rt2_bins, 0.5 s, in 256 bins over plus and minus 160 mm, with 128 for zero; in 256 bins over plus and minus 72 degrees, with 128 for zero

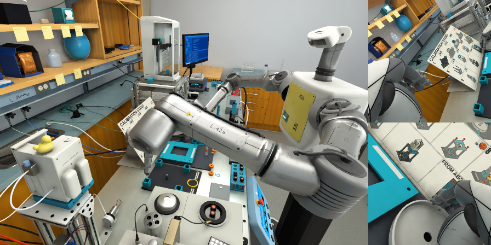R 658 -318 39, -1 0 -100, 98 17 -1, 104, tips 8 -14 131, 26 118 132, 7 119 133, -12 116 130. L 727 334 350, 13 -23 -97, -50 83 -26, 104, tips 9 10 133, 25 -112 135, 6 -113 135, -11 -113 131. Base. Camera 577 830 731, 4 -89 -46, -100 -6 3

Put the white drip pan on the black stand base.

0 136 211 144 128 128 123 6 127 122 129 128 130 128 128 128 128 129 128 128 128 128 128 128 128 128 0 128 128 128 128 128 128 128 128 128 128 128 128 128 128 128
